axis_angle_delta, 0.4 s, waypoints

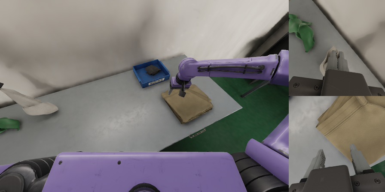R 463 -190 962, 9 0 -100, -1 -100 0, 60. L 418 744 1086, 24 52 -82, 91 -42 0, 5. Base. Head 0 57. Camera 120 0 1452, 54 0 -84, 0 -100 0

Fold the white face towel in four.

right position: 0.0 0.0 0.0; rotation: 0.04 0.52 -0.85 0.9
left position: 0.0 -6.0 6.0; rotation: 0.06 -0.05 -1.00 9.2; gripper: 0.7
base: 0.0 0.0 0.0
